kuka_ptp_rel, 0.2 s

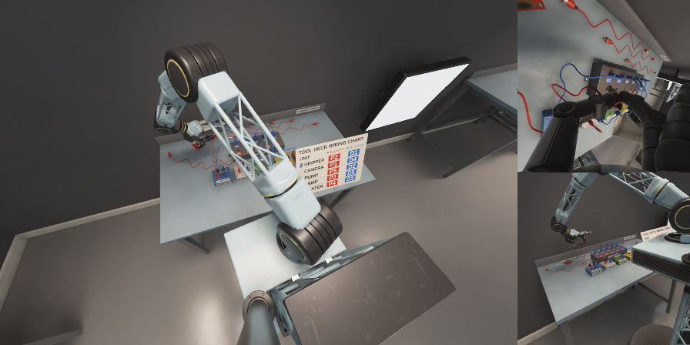R joints -19 53 11 86 128 -69 -40, 767 151 1034, 9 -65 -76, 12 -75 66, 6, tips 0 8 163, 30 125 156, 0 37 181, -30 127 155. Torso joints 653. Camera 3 177 1790, 49 -21 -85, -39 -92 0

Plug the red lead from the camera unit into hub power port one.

PTP_REL {A1 2.26, A2 0.32, A3 1.26, A4 0.62, A5 0.66, A6 -1.26, A7 -6.27}
GRIP(0.0)
